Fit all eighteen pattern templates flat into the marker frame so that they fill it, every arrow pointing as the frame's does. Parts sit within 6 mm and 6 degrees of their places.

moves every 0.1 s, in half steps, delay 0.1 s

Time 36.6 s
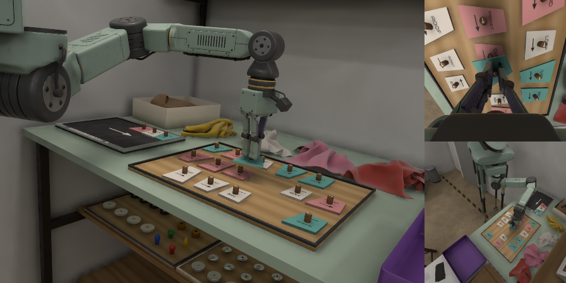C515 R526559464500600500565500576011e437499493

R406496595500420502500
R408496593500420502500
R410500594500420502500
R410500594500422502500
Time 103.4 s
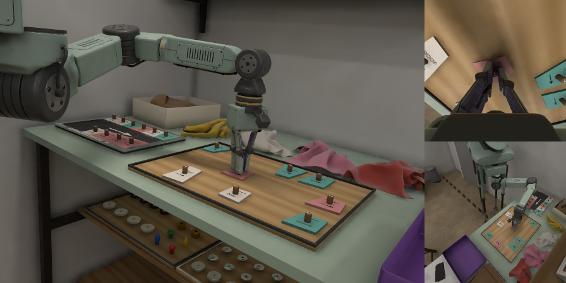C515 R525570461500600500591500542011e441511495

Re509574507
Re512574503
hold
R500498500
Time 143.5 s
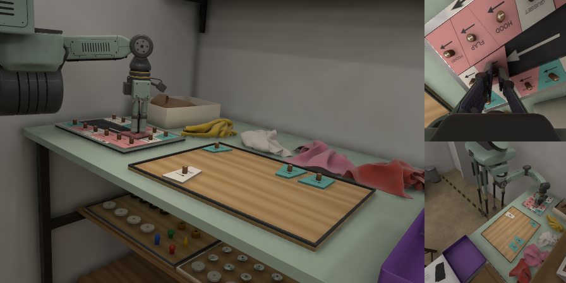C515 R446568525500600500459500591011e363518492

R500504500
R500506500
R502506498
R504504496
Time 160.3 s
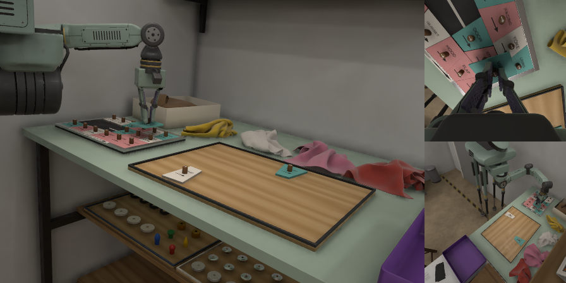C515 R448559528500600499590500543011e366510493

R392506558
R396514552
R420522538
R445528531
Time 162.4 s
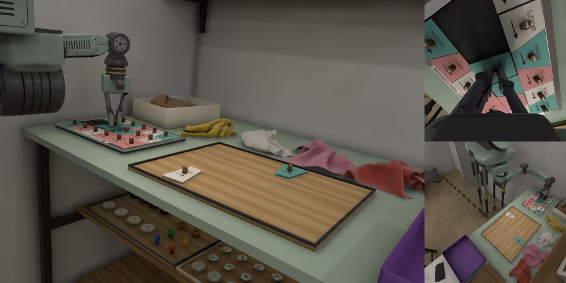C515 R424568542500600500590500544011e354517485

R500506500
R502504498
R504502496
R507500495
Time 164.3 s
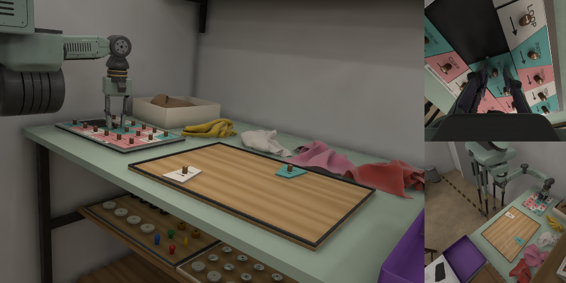C515 R425570541500600500590500544032e354518486

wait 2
R500492500
R502482498
R511470495
R521460488
R542458478
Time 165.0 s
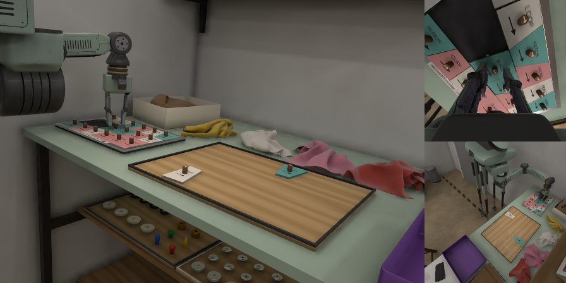C515 R427564540500600500590500544032e356515486

R562464466
R585478456
R601488450
R610498447
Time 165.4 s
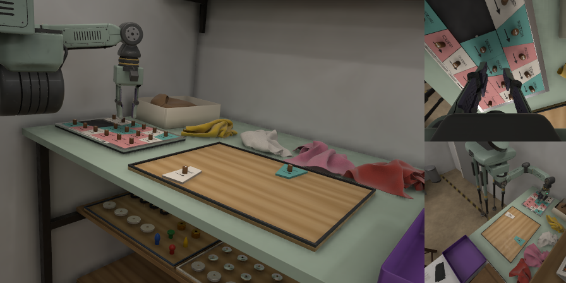C515 R441559533500600500590500544032e364510491

R612502445
R612500441
R615496437
R615496433
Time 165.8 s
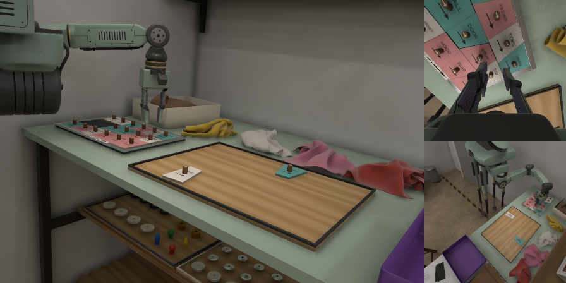C515 R464559521499600500590501544032e380508500

R617498431500502498500
R617500435
R618502441
R618502441
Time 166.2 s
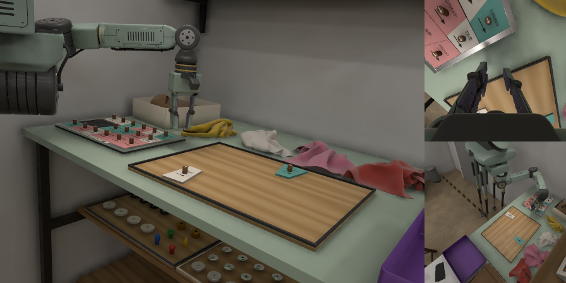C515 R491559506499600500590500543032e401505505

R617502439
R614500443
R616500445
R622498444
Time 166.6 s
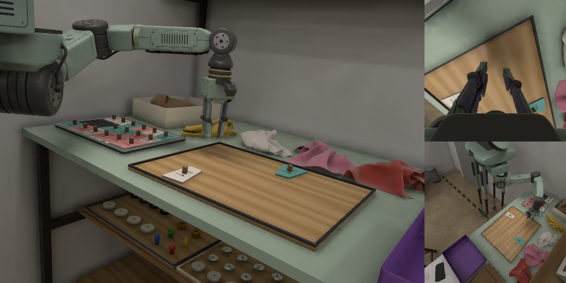C515 R512559496499600500590501543032e426504505

R623498440
R621500440
R616504443
R605510452
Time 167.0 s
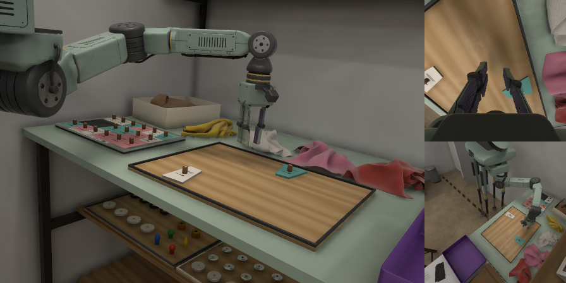C515 R537559483499600500590501543032e452504498

R599514456500502498500
R574518467
R553520473
R530518485
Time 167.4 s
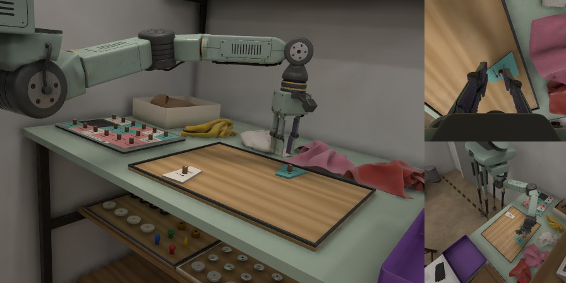C515 R555562475499600499591501542032e468507489

R515514493
R504506498
hold
hold
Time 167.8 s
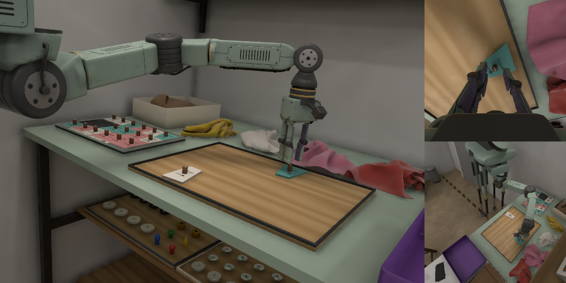C515 R558564473500600500591500542032e469508488

hold
R500510500
R500522500
R500528500
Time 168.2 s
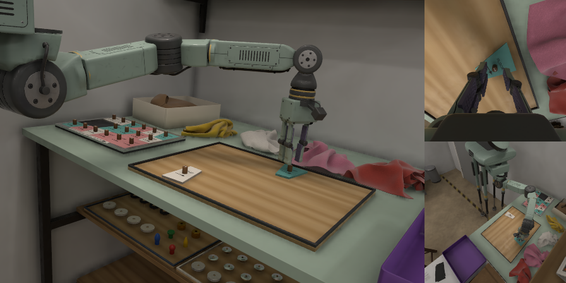C515 R558567473500600500591500542032e469509488

R500526500500500500476
R500518500
R500510502
R500504502
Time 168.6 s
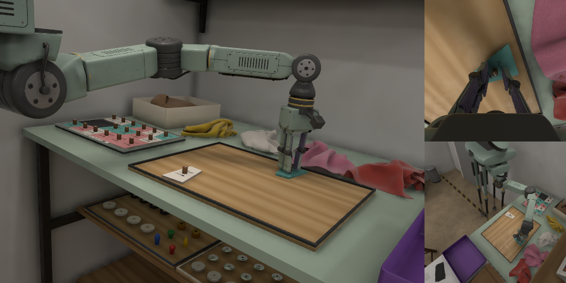C515 R558570473500600500591500542021e469511489

hold
hold
hold
hold
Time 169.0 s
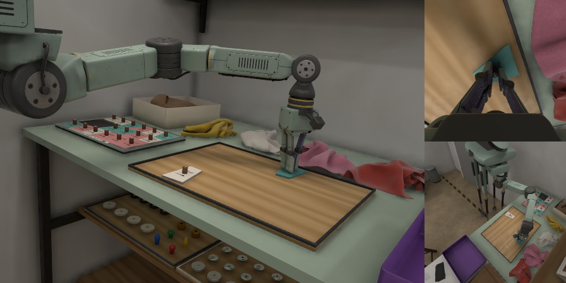C515 R558570473500600500591500542011e469511489

R500494498500500500497
R498488500500500500497
R492476503500500500497
R479466512
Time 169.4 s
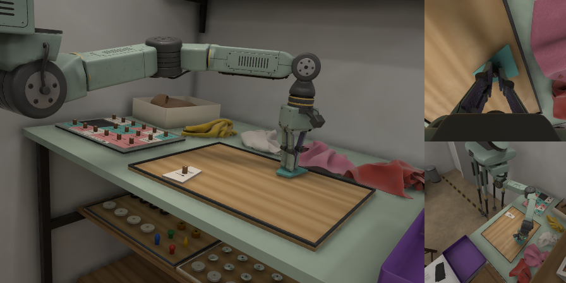C515 R558568473500600500591500542011e469510489

R457460524500500500497
R436460534500500500497
R413468546500500500497
R396480552500500502497
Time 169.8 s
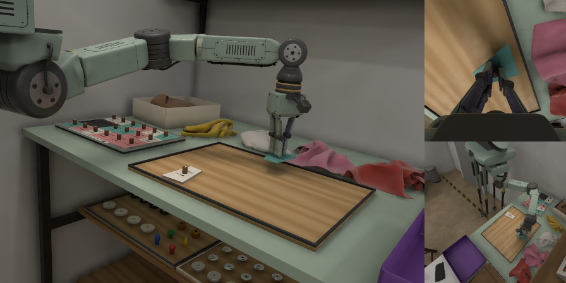C515 R546560479501600500591499542011e456505496

R384490559
R383498563498500502497
R383500565498500502497e382508534
R381498566
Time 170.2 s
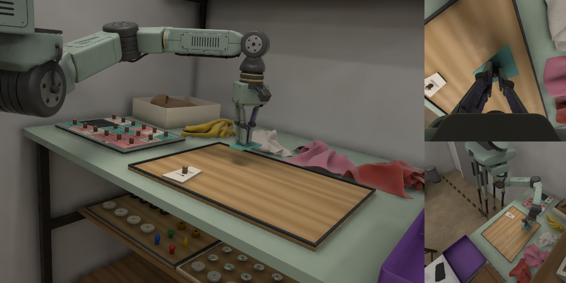C515 R521559492501600500591499542011e432504504

R383494565500500502500
R381492564
R381498564
R379504564
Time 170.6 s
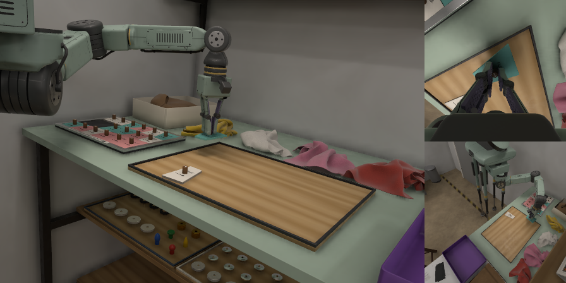C515 R497558505500600500591500542011e407505506

R381504562
R381502562
R381502564
R381504564
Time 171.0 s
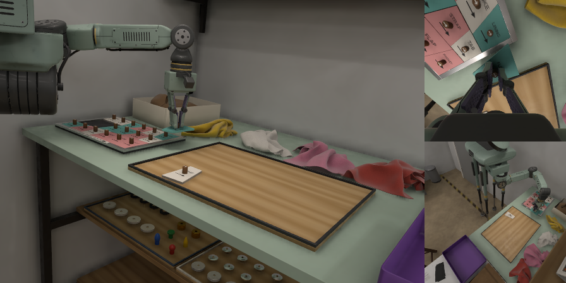C515 R473558518500600500591500542011e384508502

R379504568
R381502568
R383500569
R383500569500500502497
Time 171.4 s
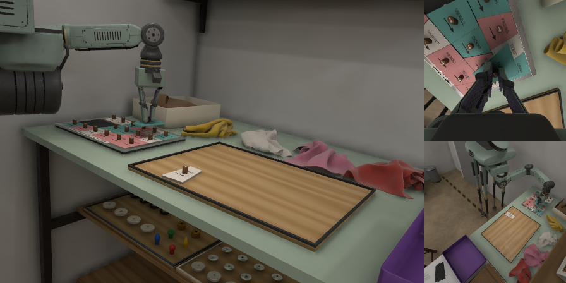C515 R448559532500600500591500542011e367511494

R383500567500500502497
R385502563502500500497
R392508556502500500497
R403514547500500502497
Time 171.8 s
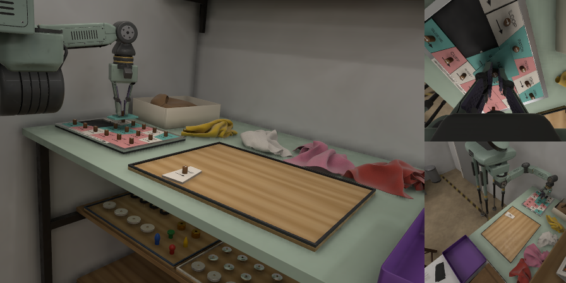C515 R424560545501600500591499542011e356513487

R424524535500500502500
R449528525502500502497
R473526513
R489522505
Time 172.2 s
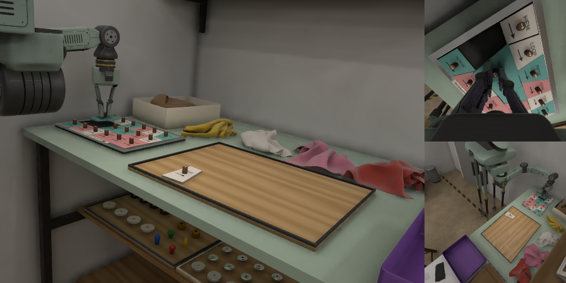C515 R412565551500600500591500542011e353516484

R498516502
R500512500
hold
R500504500
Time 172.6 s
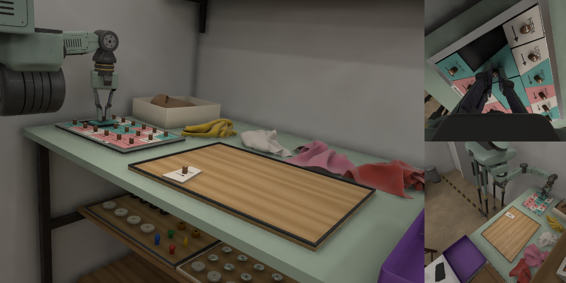C515 R412567551499600500591501542011e352517484

R500502500
hold
R502502498
R500502500500500500497
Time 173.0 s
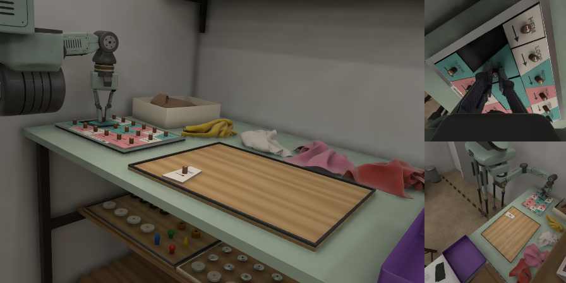C515 R412568551499600500591500542011e352517484

R500500500
R500500500500500498497
R500500500500500500497
R500500500
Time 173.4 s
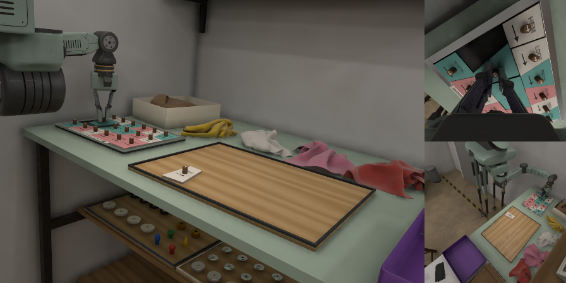C515 R412568551500600500591500542011e352518484

hold
R500500500500500500497
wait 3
R500502500
R500504500
R500506500
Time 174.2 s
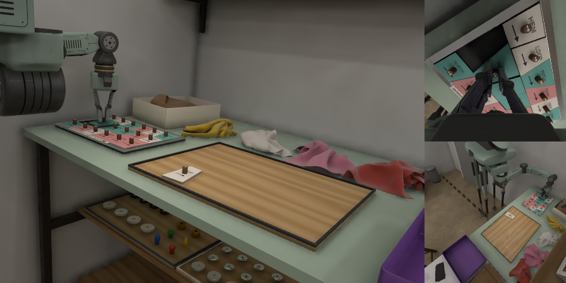C515 R412568551499600500591500542011e352518484

R500506500
R500506500
R502504496
R507502495
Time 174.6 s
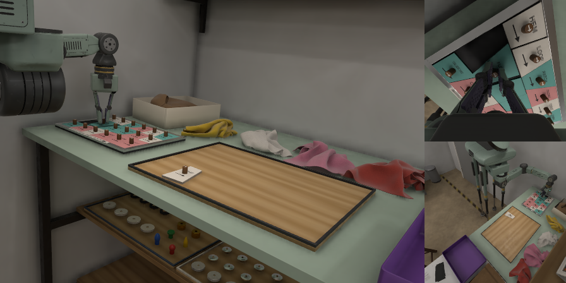C515 R412569551499600500591500542011e352518484

R509500493
R509500495500500500497
R506500497500500500497
R504502498500500500497
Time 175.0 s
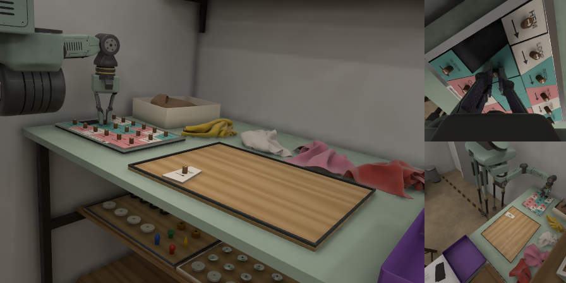C515 R413570549499600500591500542011e352518484

R502502498500500498497
hold
hold
R500500500500500500497
